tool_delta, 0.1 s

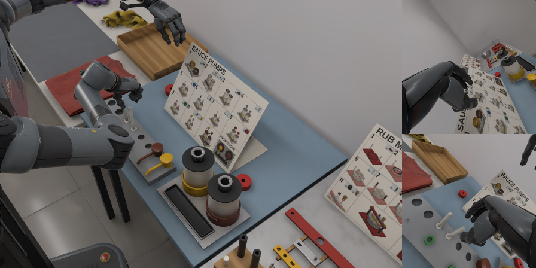R -262 944 1024, 0 100 0, 65 0 76, 36, tips 17 20 124, 26 73 124, 6 73 124, -13 40 66. L -98 764 1135, 28 93 -24, -71 37 60, 34, tips 16 -21 124, 26 -72 125, 6 -72 125, -13 -40 66. Base. Camera 1967, 0 74 68, 100 0 0

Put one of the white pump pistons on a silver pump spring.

R500500509500500500499t500500500i500499500m500500500r500501500 L500500500t500501500i500499500m500500500r500500500 B500500500
